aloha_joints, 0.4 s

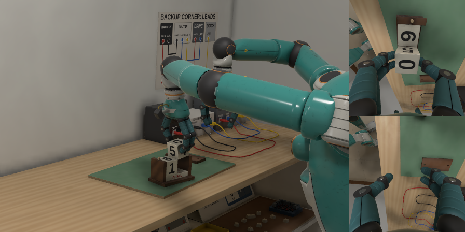R joints 91 98 -54 119 -75 93 -118, 418 -339 160, 0 0 -100, 96 -29 0, 59, tips 0 -39 145, 12 38 147, -12 38 147. L joints 123 8 -78 46 -76 88 29, 516 -170 115, -9 -10 -99, 83 -56 -1, 40, tips 0 29 145, 12 -28 146, -12 -28 146. Torso joints 404. Camera 208 1465 564, 19 -96 -21, -98 -20 5
[2.151, 0.145, -1.356, 0.795, -1.324, 1.527, 0.515, 0.32, 0.000, 0.029, 0.145, 0.012, -0.028, 0.146, -0.012, -0.028, 0.146, 1.580, 1.719, -0.938, 2.076, -1.301, 1.616, -2.055, 0.47, 0.000, -0.039, 0.145, 0.012, 0.038, 0.147, -0.012, 0.038, 0.147, 0.404]

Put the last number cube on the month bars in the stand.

[2.176, 0.093, -1.402, 0.762, -1.361, 1.549, 0.535, 0.20, 0.000, 0.014, 0.141, 0.012, -0.016, 0.143, -0.012, -0.015, 0.143, 1.580, 1.719, -0.939, 2.076, -1.301, 1.616, -2.055, 0.47, 0.000, -0.038, 0.145, 0.012, 0.038, 0.147, -0.012, 0.038, 0.147, 0.404]
